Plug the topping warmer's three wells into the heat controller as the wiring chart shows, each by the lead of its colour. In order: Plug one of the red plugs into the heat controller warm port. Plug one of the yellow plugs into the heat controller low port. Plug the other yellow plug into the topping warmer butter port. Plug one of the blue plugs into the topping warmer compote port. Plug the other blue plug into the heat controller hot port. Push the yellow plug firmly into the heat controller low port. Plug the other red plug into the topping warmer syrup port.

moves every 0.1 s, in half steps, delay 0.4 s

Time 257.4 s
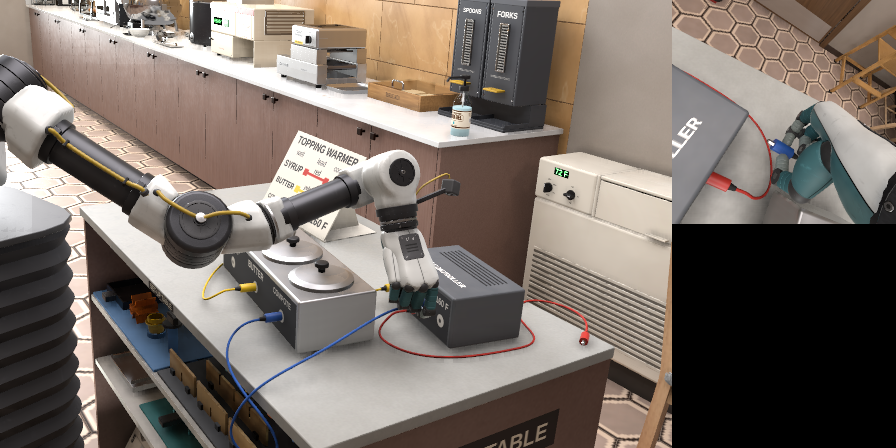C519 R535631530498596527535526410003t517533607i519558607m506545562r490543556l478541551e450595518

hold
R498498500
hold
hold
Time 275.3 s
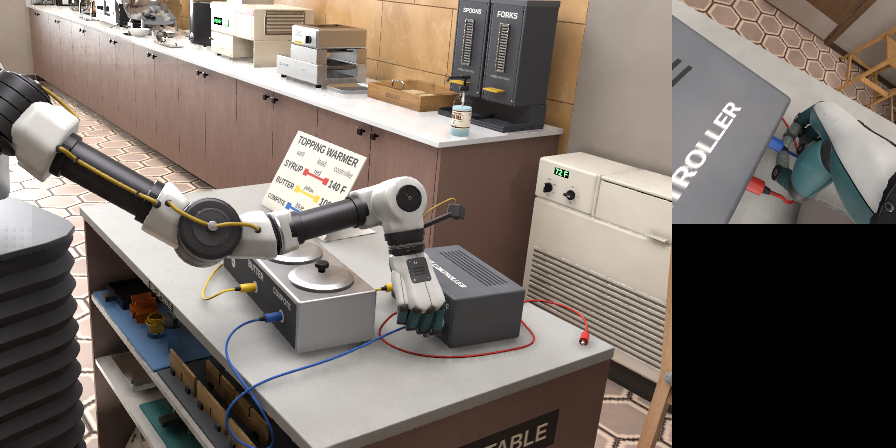C519 R540642536497596526535526410000t518537606i520553608m507544564r490543557l478541552e452599530

R494470505r500500502
R492464517i500499500
R487462527r500500501l500500501
R480470538
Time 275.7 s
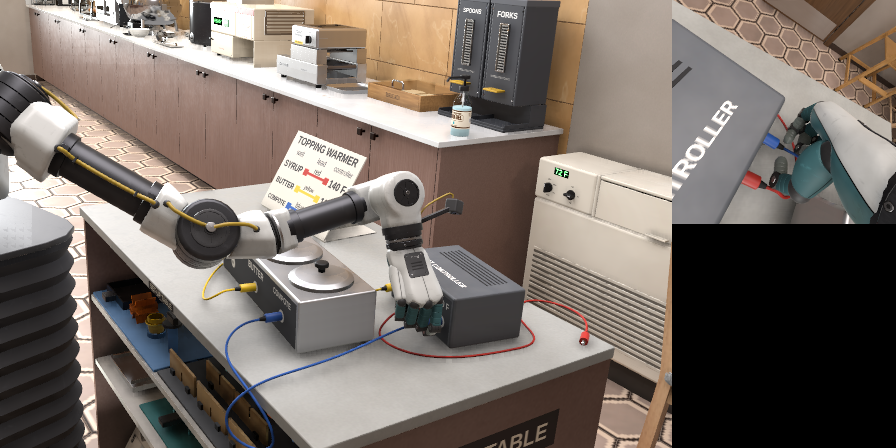C519 R539639536497596526535526410010t517529607i518565608m506543573r490541564l478540556e452599529

R475482549498500500500
R472492559496500500500l501500501
R469498570496500500500
R468500576496500500500
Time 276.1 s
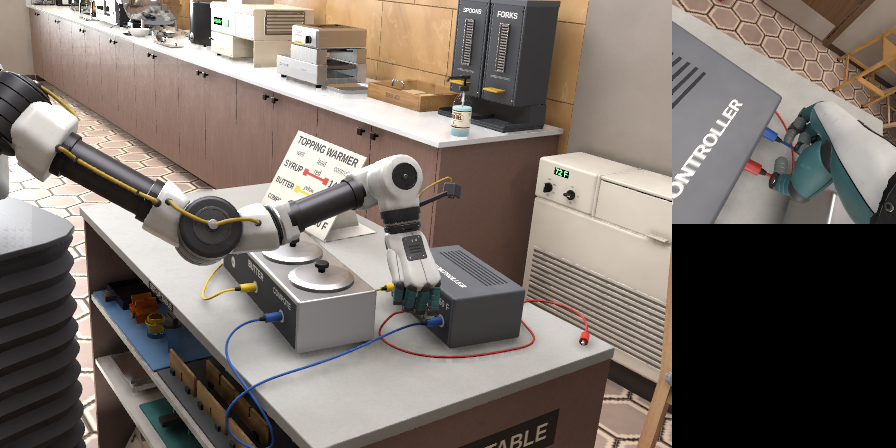C519 R537633540497596526535526410010t518529606i518565608m507544574r490540566l478540558e452598530

R469500574494500501500l500499500
R473500569
R476502557496498500500
R477508549
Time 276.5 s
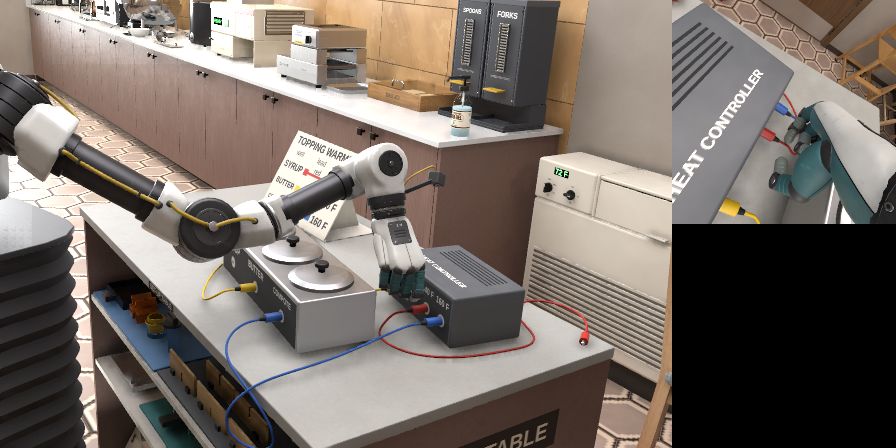C519 R532632553497597524535524409010t518529606i518565608m507544574r490540566l479540559e450601538

R482516536500500500500
R487522526
R491524515
R495522507
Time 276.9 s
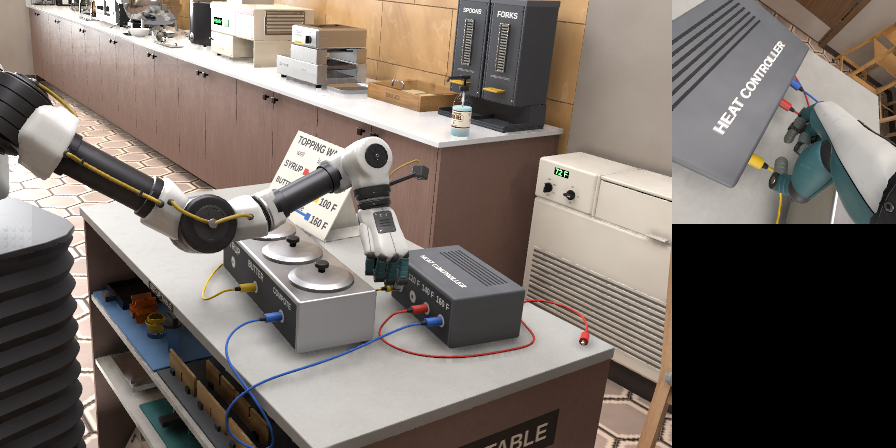C519 R527633566497598521536521409010t518529606i518565608m507544574r490540566l479539559e447603549

R498518500
R498514500
R496508500
R496502500
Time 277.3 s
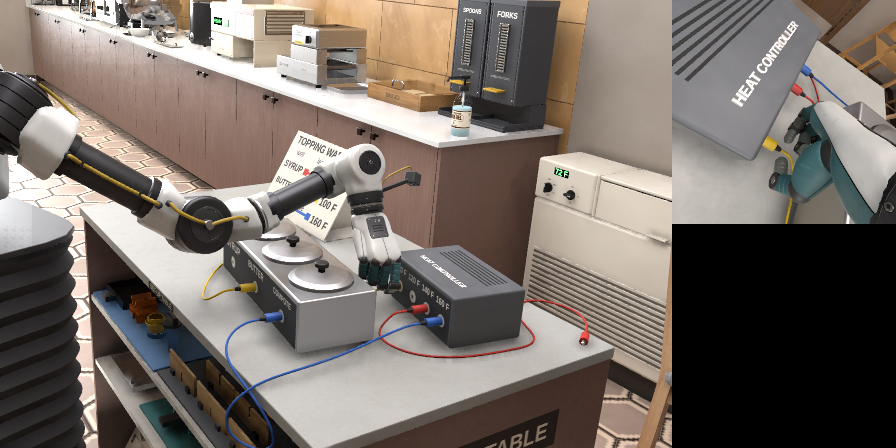C519 R525638571497598521535521409010t518529606i518565608m507544574r490540566l479539559e445604553

hold
R498496498
hold
hold
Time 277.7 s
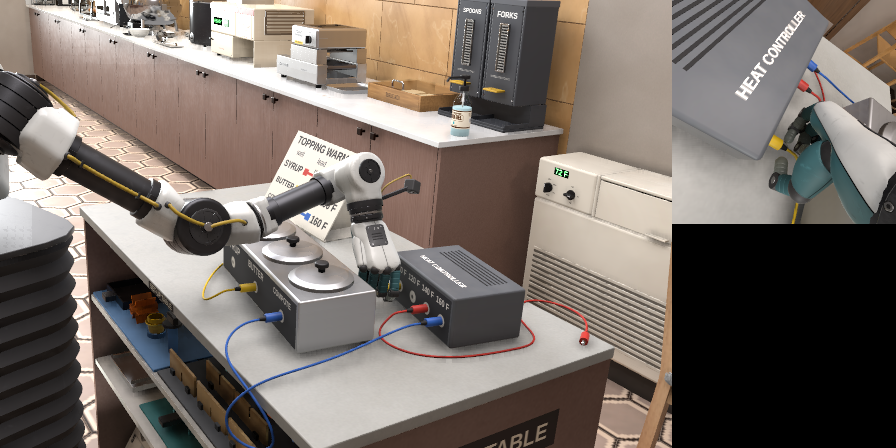C519 R525642571497598521535521409010t518529606i518565608m507544574r490540566l479539559e444605553

hold
R496498498t500505500i501495500
R498498496
Ri500495500
Ri500495500
R496496500t500501500i500495500
Rt500502500i501495500
Rt500503500i501495500
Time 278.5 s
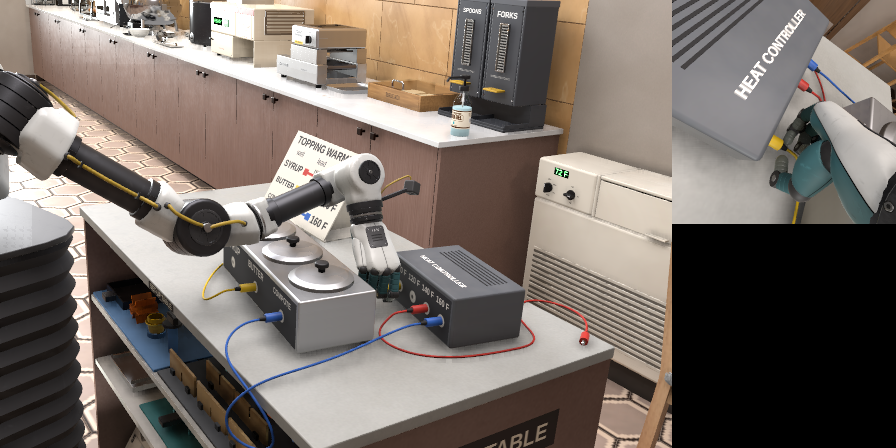C519 R526642571497598521535521409005t518532606i518561608m507544574r490540566l479539559e444605553

Rt500503500i501495499
Rt500499500i500499499
R498496500t500502499i500497498m500500499r500500499
R500496502t501504498i501495497m500500497r500500497l501500498
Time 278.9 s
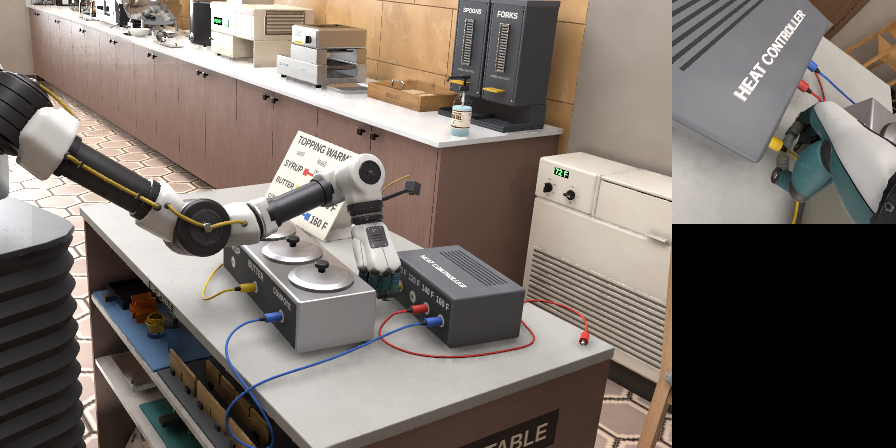C519 R526642571497598521535521409000t518535606i519556608m507544574r490540566l479539559e444605553

hold
R502494504m500500497r500500497l501500497
R504492504t501504498m500500497r500500497
R504490504m500500497r500500497l501500497
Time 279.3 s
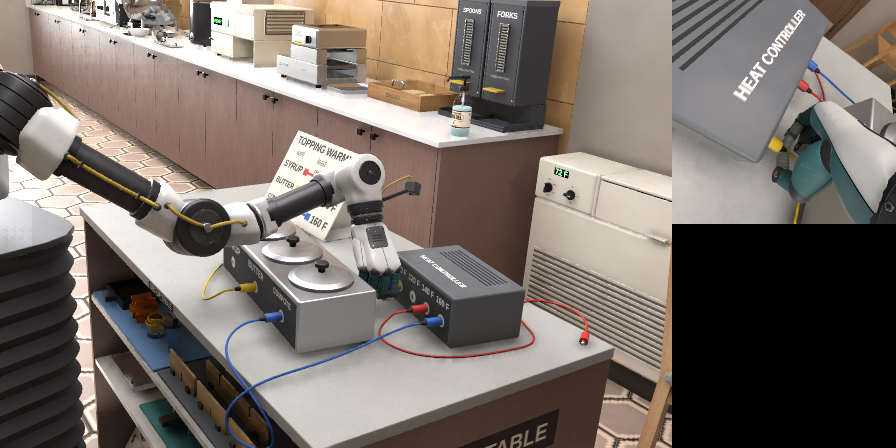C519 R526642571497598521535521409000t517536606i519554608m507544573r490540566l479539559e444605553

R504490502m500500497r500500497
R506492501i500495497m500500497r500500497l500500498
R506492501
R506490503m500500497r500501498l500501498
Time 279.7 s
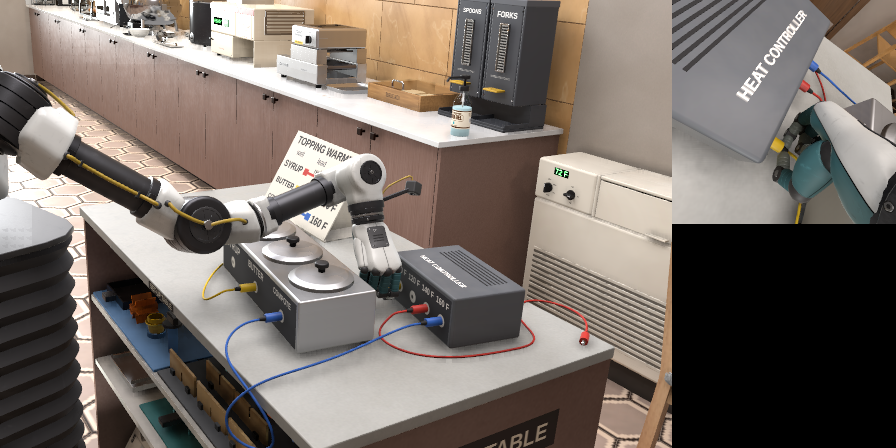C519 R526642571496598521535521409000t517536606i519553608m507544569r490540562l479539556e445604554

hold
hold
Rm500501498r500501499l500501499
hold
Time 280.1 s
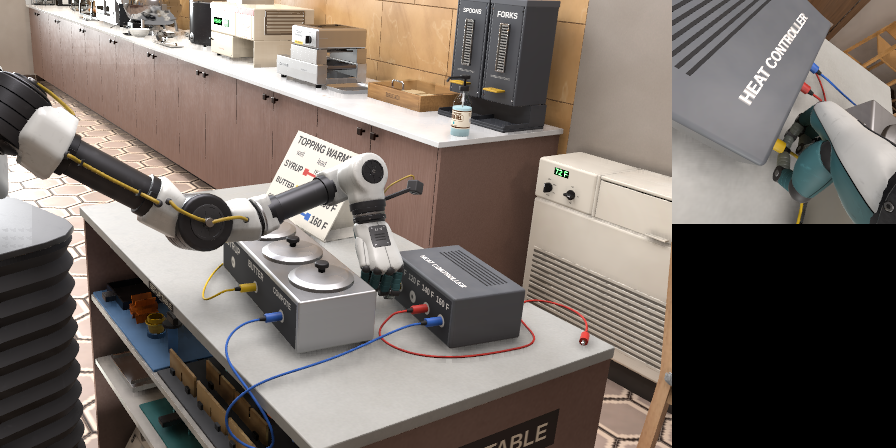C519 R527642571496598521535521409000t517536606i519553608m507544566r490540559l479539553e445603554

hold
R504492504r499501499l500501499
R506492503
hold
R507492505r500502499
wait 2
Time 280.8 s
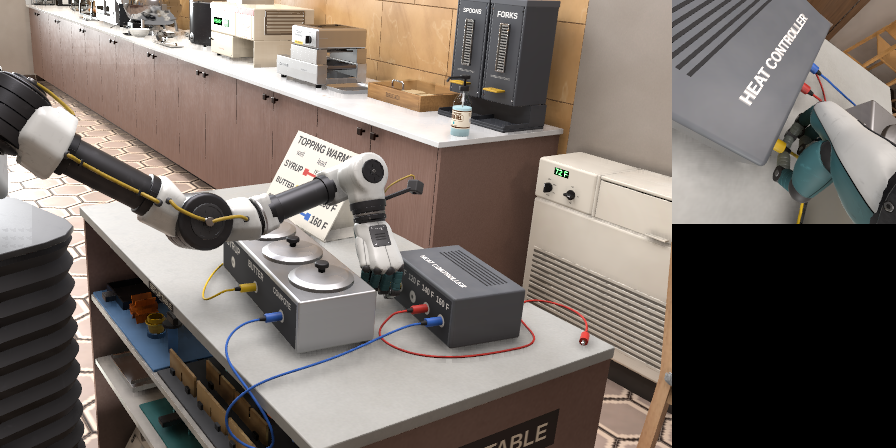C519 R527642571496598521535521409000t517537606i519553608m507545562r490542557l478541551e445603555

hold
R504490502
hold
hold
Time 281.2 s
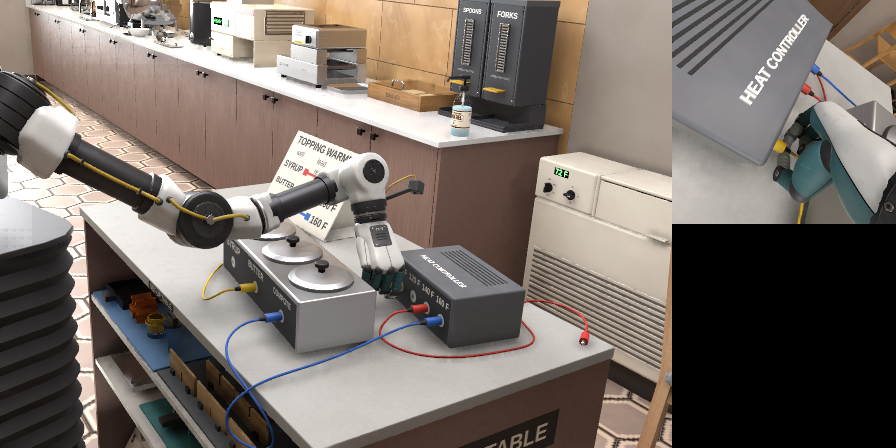C519 R527642572496598521535521409000t517536606i519553608m507545562r490543556l478542551e445603555

R500492500
R498492498
R498492496
R495492494
R491492495
R491494495
Ri501496498m500500501
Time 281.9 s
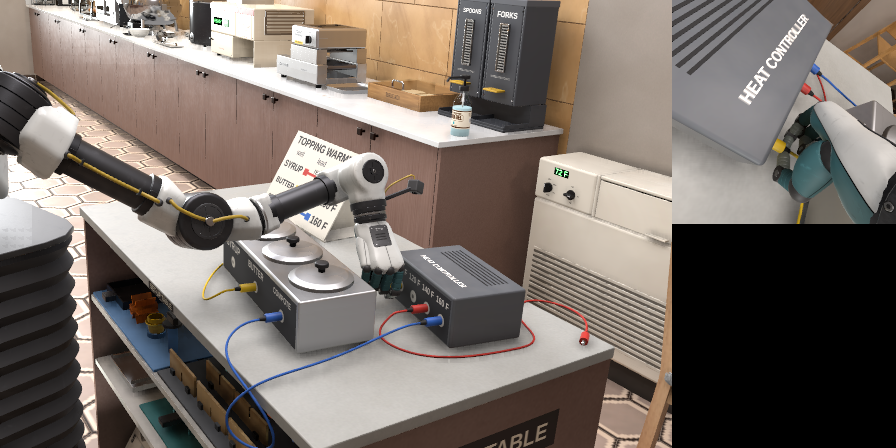C519 R527642572497598521535521409000t517536606i519553608m507545562r490543556l478542551e445603555

Rt500504498i501496498
hold
Rt500505498
Rm500500499
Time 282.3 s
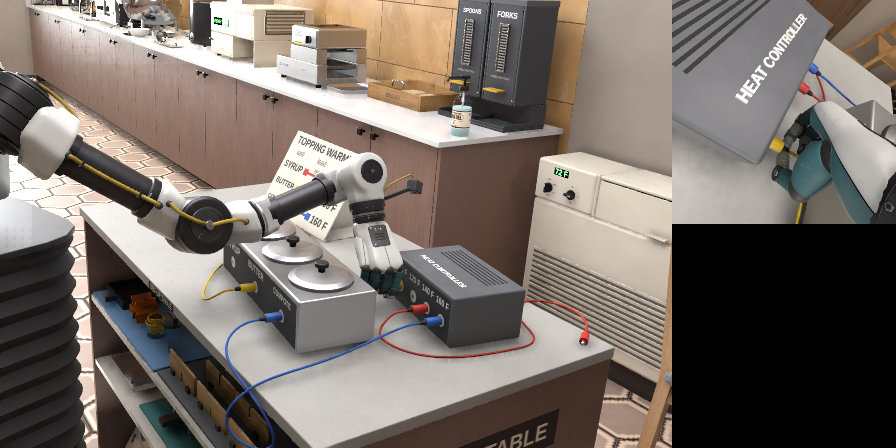C519 R527642571497598521535521409000t518536606i519552607m507545562r490543556l478542551e445604553

R498494498
R500494500
R502494502
R504494504
R504494504
R506494503
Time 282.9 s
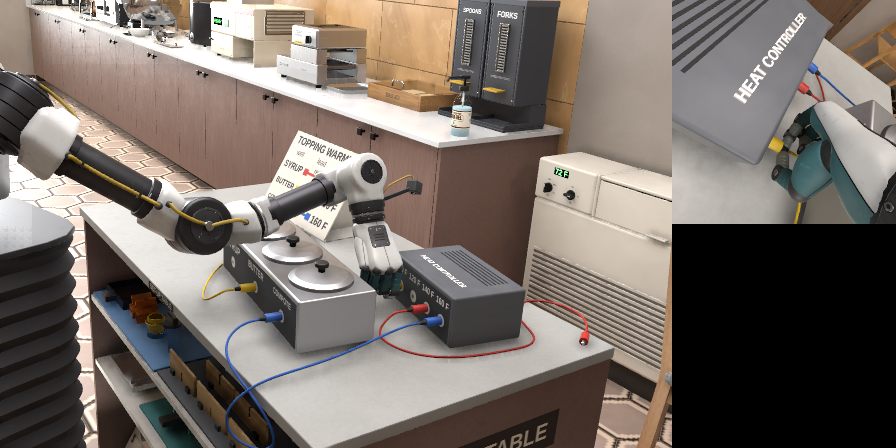C519 R526642571497598521535521409000t518537606i520552607m507545563r490543556l478542551e445604553

hold
hold
R500492502
R498494500
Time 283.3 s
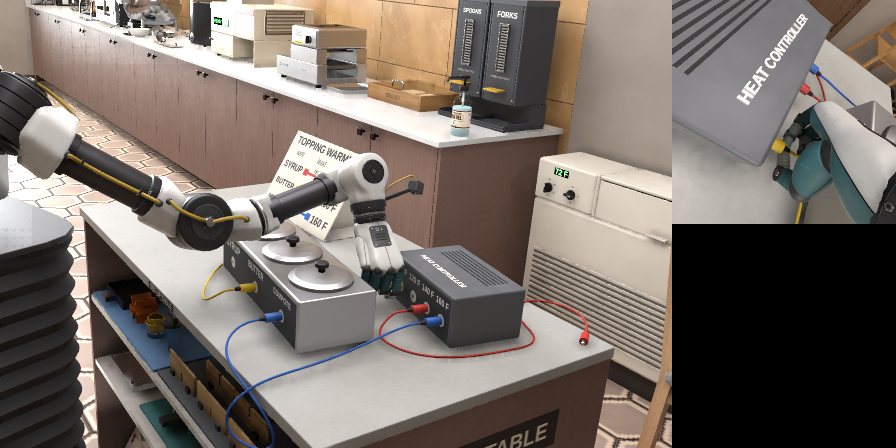C519 R527642571496598521535521409000t517537606i519552608m507545562r490543556l478541551e445603554

R496494498
R496494496
hold
R496494498
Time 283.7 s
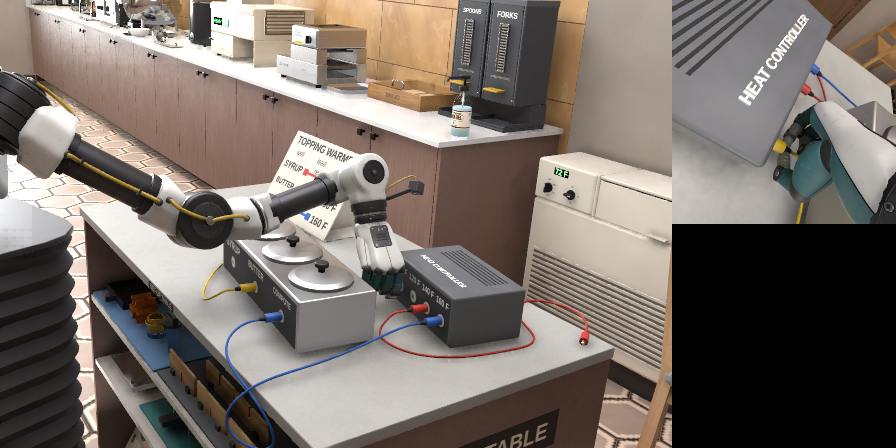C519 R527642571497598521535521409000t517537606i519552608m507545562r490543556l478541551e445603555

hold
hold
Rt500503499m500500501
R496496498t500501500i500500499m500500503r500499502l500499501
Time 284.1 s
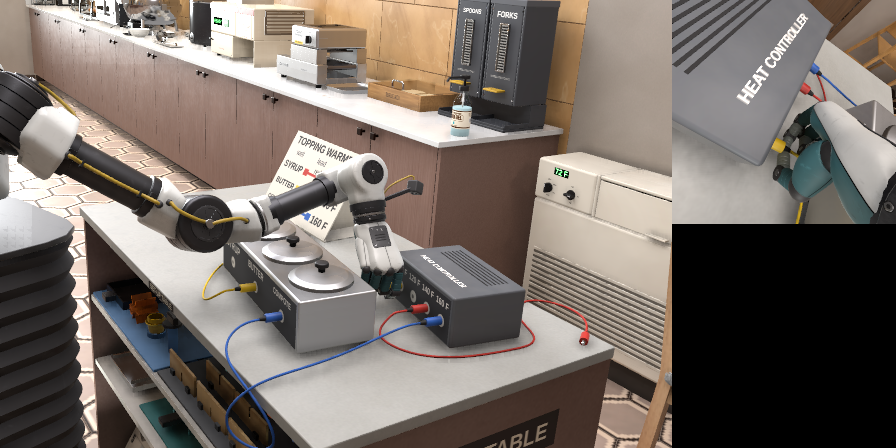C519 R527642571497598521535521409000t517537606i519552608m507545562r490543556l478542551e445604554

R494496499t500496500i499508500m500499506r500498505l501499503
Rt500492501i498513500m499499510r500496507l501498507
Rt500492501i498512500m499499508r500498507l500499505
Rt500495500i499506500m500500502
Rm500500502r500501503l500500502
Rt500505500i500495500r500500502l501500503
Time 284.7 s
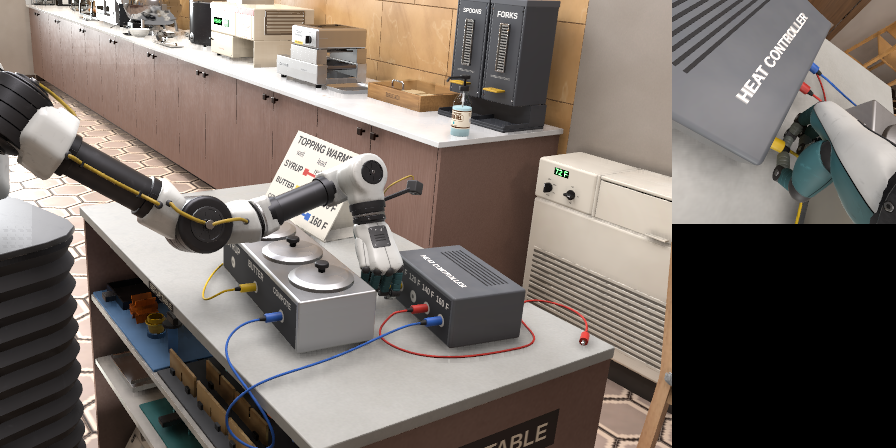C519 R527642571497598521535521409000t517536606i519554607m507544566r490542558l478541552e445604554

R492496501t500505500
hold
R492496501t500502500i500495500
hold
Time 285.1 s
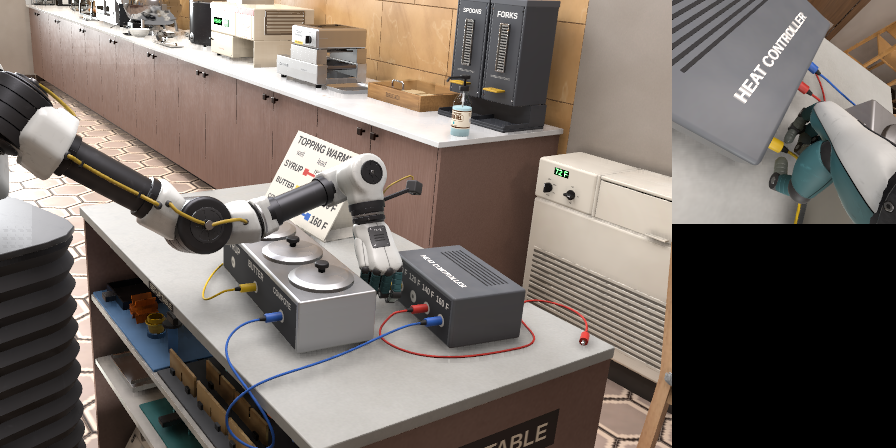C519 R526642571497598521535521409010t517529606i518565608m506543572r490540565l478539557e445604553

Rt500501500i500497500
Rt500502500i500499500
Rt500500499i500498499r500500499l500500499
Rt501502498i501495498m500500498r500501498l500500498
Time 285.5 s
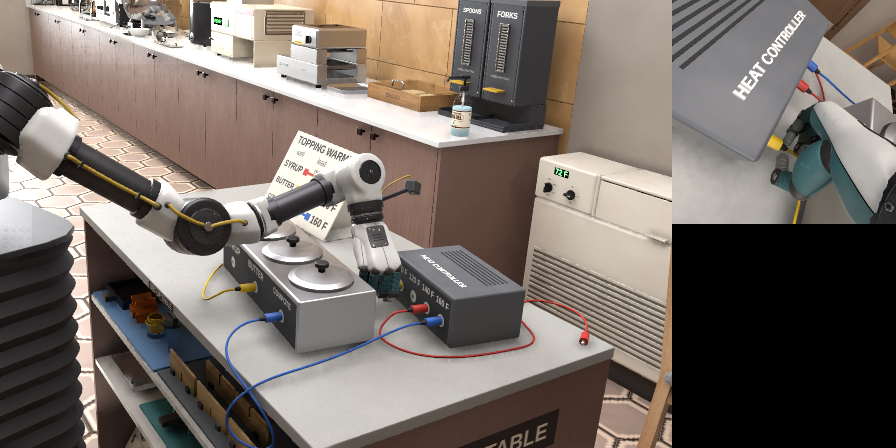C519 R526642571497598521535521409003t517534606i518560608m506543574r490540566l479539560e444605553

R500496500t500500499i500498499m500501500r500501500l500499500
R515492505t500503499i500497499m500500499r500500499l500500499
R525490509t500501501i500503501m500500502r500500501l500500501
R508492503t500501501
R485494495r500500501
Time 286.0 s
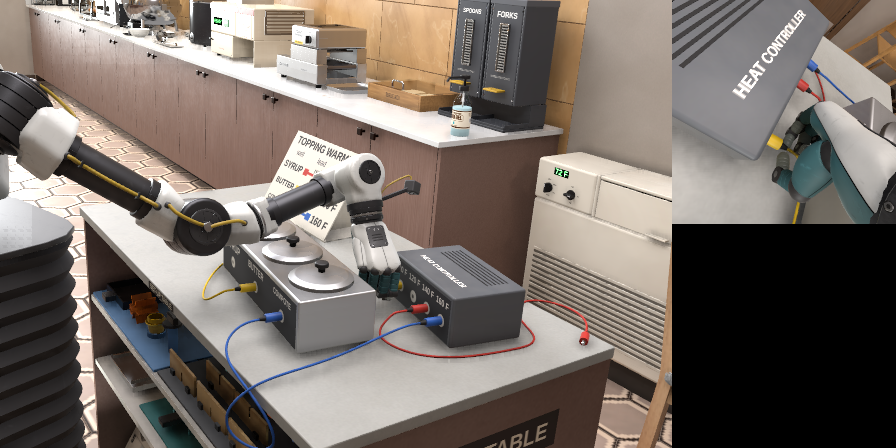C519 R526642571497598521535521409000t518536606i519556607m506543573r490540565l479539559e444605553

R481496492t504502500i500499499
Rt502502500
Rt501502500
R496496498
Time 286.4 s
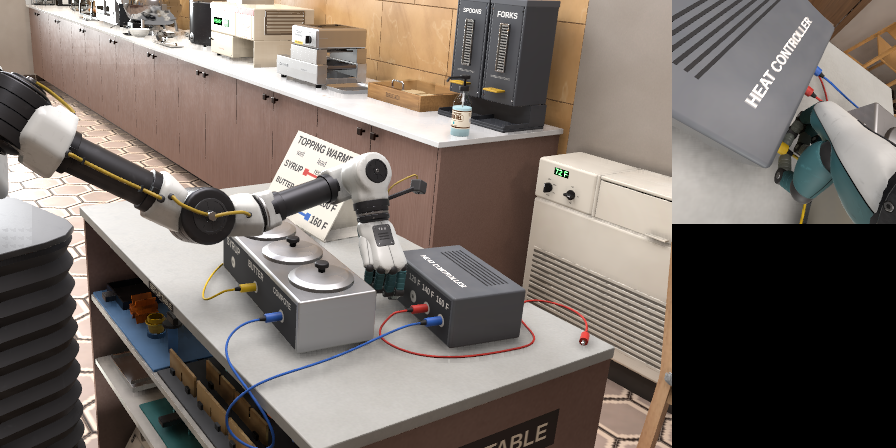C519 R528642572496598521535521409001t515535607i519558609m506543574r490541566l479539559e446602556

hold
R496496498t500501499
Rt500494499i499506500
Rt500488501i499509500
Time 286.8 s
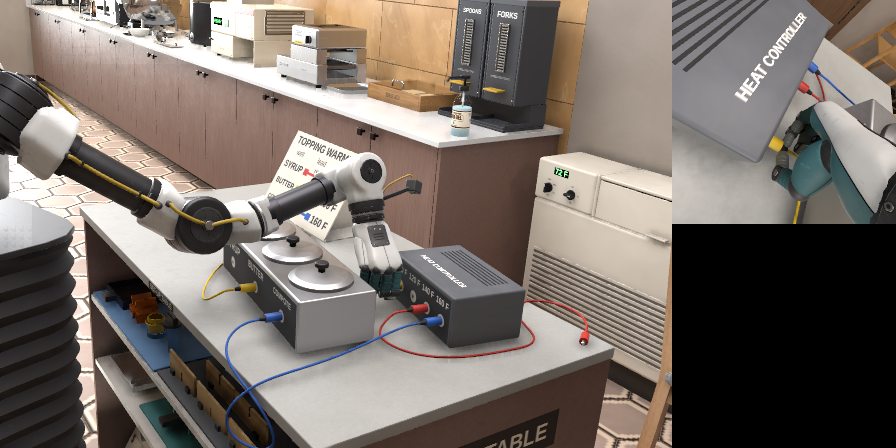C519 R526642571497598521535521409000t518537607i519558608m506543575r490540566l479539560e445604554

Rt499488501
Rt499494500
Rt499499499
Rt500501499
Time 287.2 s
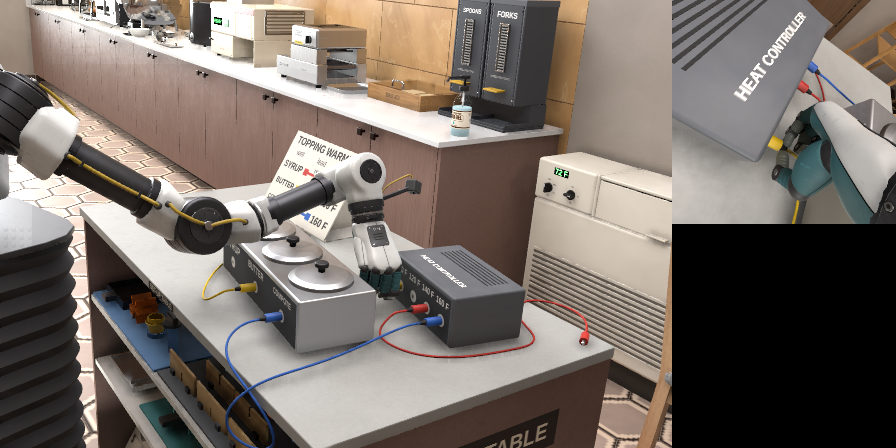C519 R526642571497598521535521409000t518536606i518559608m506543575r490540566l479539560e445605553

hold
R496492500
R496488500
R498478498
R498470498
R498460500
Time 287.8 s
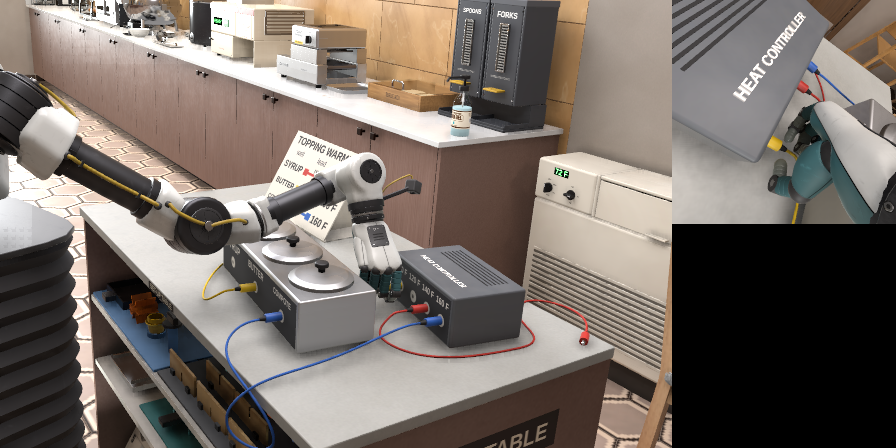C519 R526642571497598521535521409013t517526606i518567608m506543575r490540566l479539560e445605553

R496458500
R498468500
hold
hold
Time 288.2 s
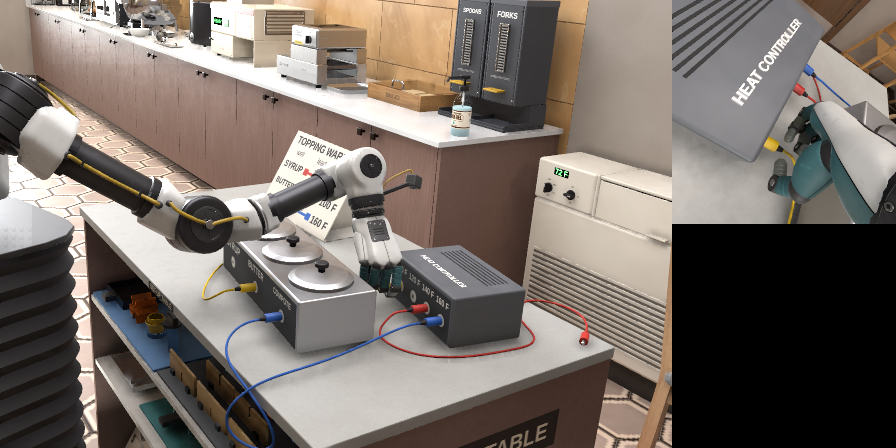C519 R526638571497598521535521409013t518527606i518567608m506543575r490540566l479539560e445604553

hold
hold
R496494500
R498484500e502484502
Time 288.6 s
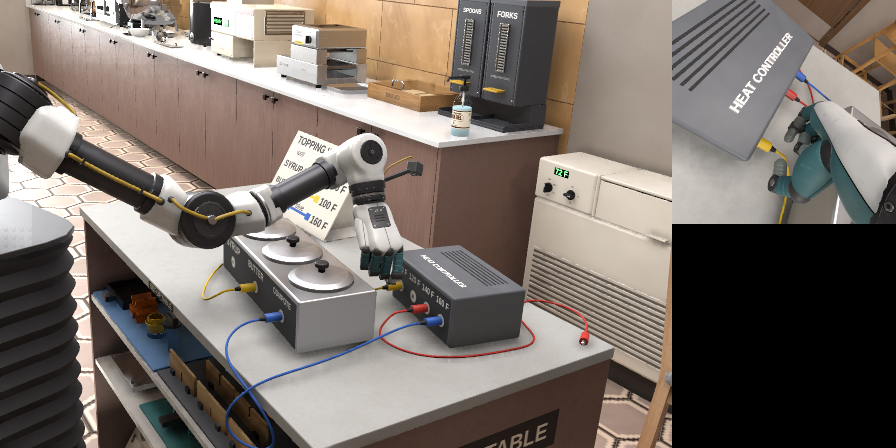C519 R526633571497598521535521409013t518527606i518567608m506543575r490540566l479539560e446602554

R498466500e500464502
R498448498e500446502
R496440498e498442502
R496444500e500444502
R496454500e498448502
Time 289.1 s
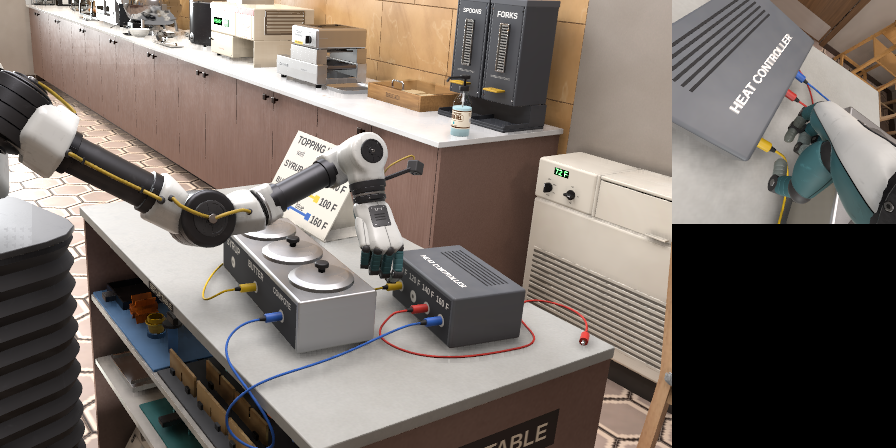C519 R526631571497598521535521409013t518527606i518567608m506543575r490540566l479539560e446602554

R498460500e498450500
R498464500e496452500
Re496462500
R496492498
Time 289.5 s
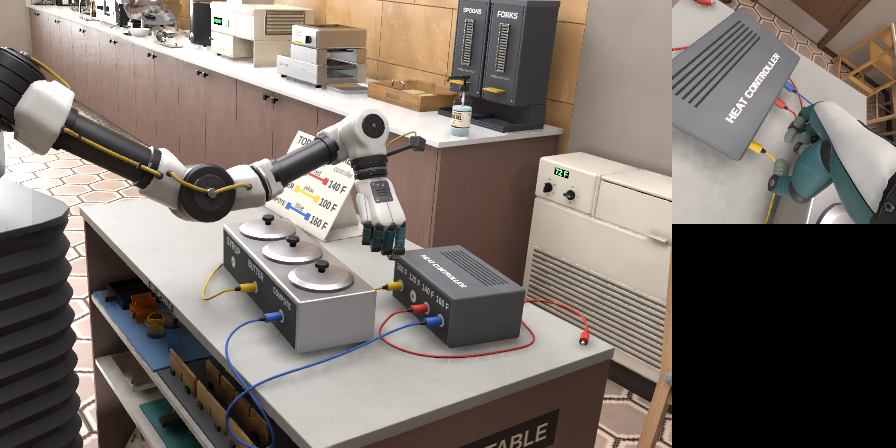C519 R526620571497598521535521409013t518527606i518567608m506543575r490540566l479539560e446591555

hold
hold
hold
hold
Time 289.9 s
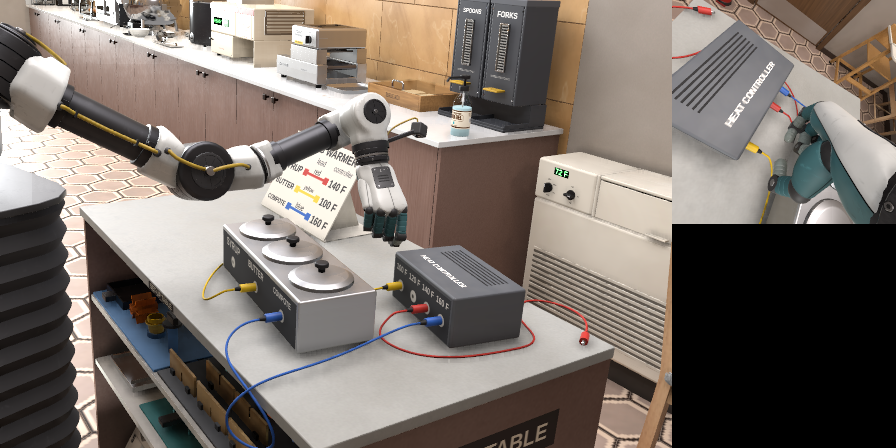C519 R526615571497598521535521409013t518527606i518567608m506543575r490540566l479539560e445582555

R494488499500486498500
R490484499498470496500
R488480499498462496500
R490482501498462496500
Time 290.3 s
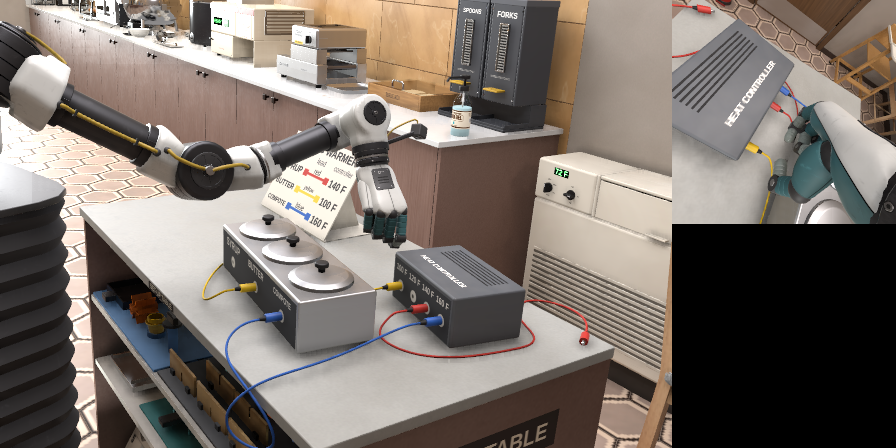C519 R526616571497598521535521409013t518527606i518567608m506543575r490540566l479539560e445582555

R490482501500462496500
R490482501500462498500
R490482501500462498500
R490484501498462496500
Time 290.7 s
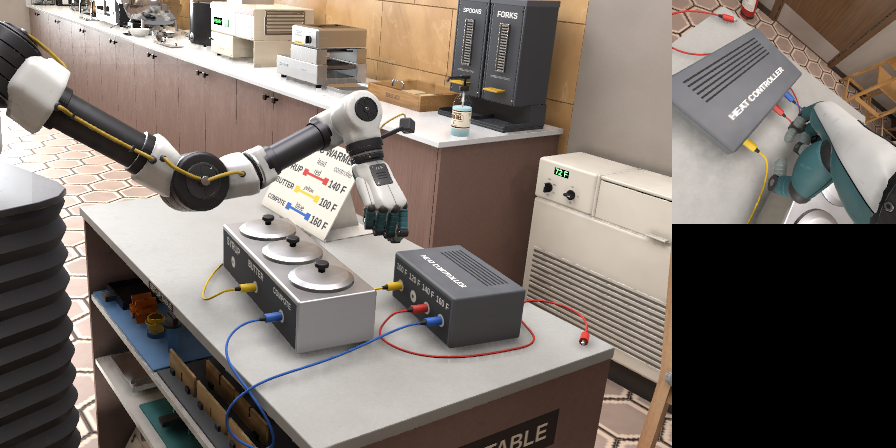C519 R525613571495598519553519417013t518527606i518567608m506543575r490540566l479539560e444585552

R490484501498462496500
R490484501500462496500
R490484501500462496500
R490486501500464496500
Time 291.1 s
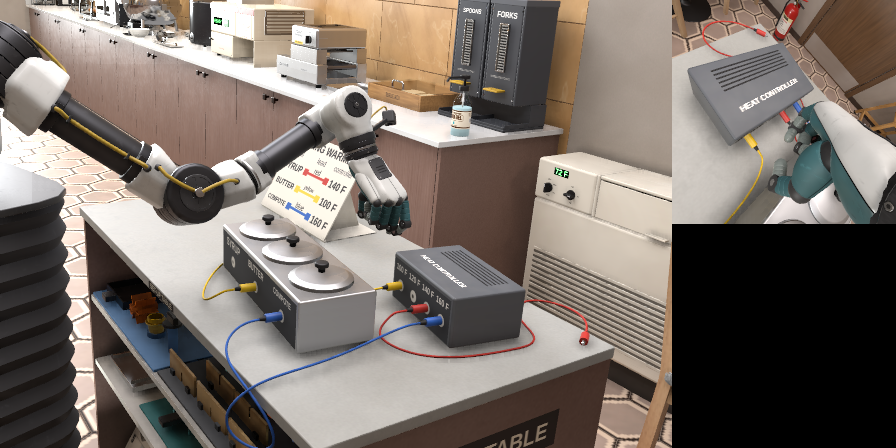C519 R524611571492598516573517434013t518527606i518567608m506543575r490540566l479539560e442589546

R490486499500464498500
R490488501500464498500
R490486501498462496500
R490488501498462496500
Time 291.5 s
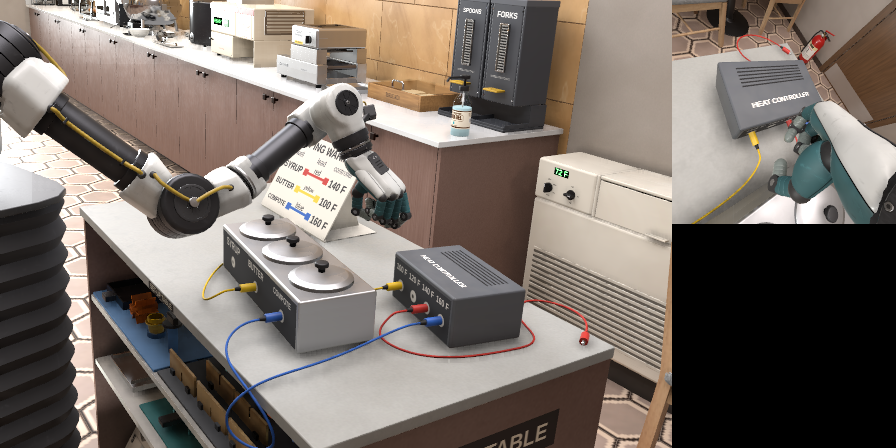C519 R522608571491599512589514456013t518527606i518567608m506543575r490540566l479539560e441592540

R490488499500462496500
R490492501500462498500
R490492501500462496500
R490492501500464496500
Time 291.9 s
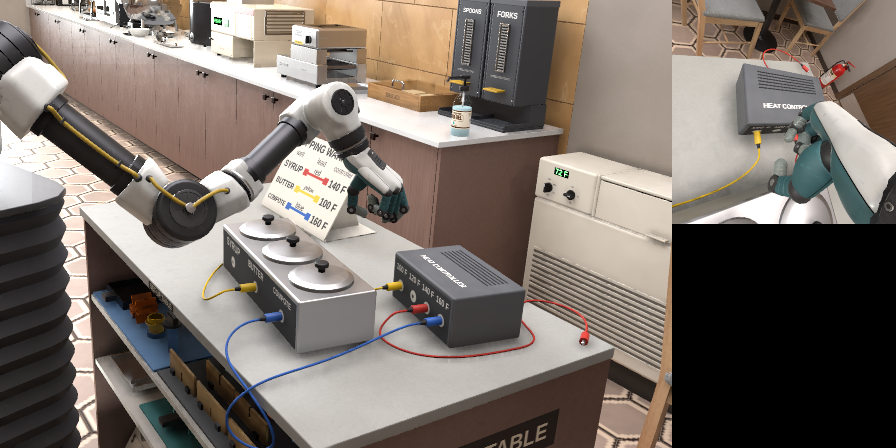C519 R521607571490599509597512481013t518527606i518567608m506543575r490540566l479539560e441593533

R488494499500464498500
R488494499500462498500
R490496499502462498500
R490494501502462498500
